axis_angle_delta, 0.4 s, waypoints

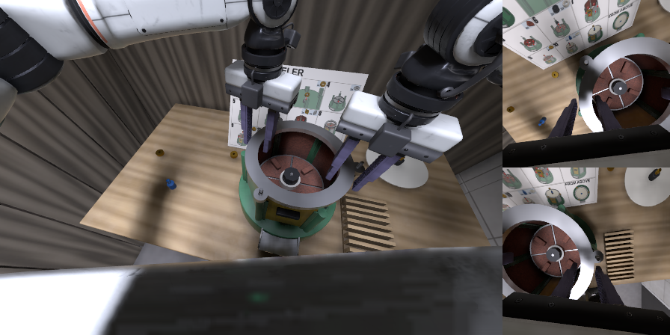R 310 -209 216, -4 2 -100, -54 -84 0, 44. L 425 -34 212, -4 3 -100, -54 -84 0, 44. Base. Head -3 56. Camera 141 -4 522, 56 -3 -83, -5 -100 0

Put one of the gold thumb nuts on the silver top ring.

right position: 0.6 -0.9 5.3; rotation: -0.50 -0.80 -0.33 2.5
left position: 0.6 0.3 5.5; rotation: -0.41 -0.69 0.60 3.2
base: 0.0 0.0 0.0
head: 0.1 0.0
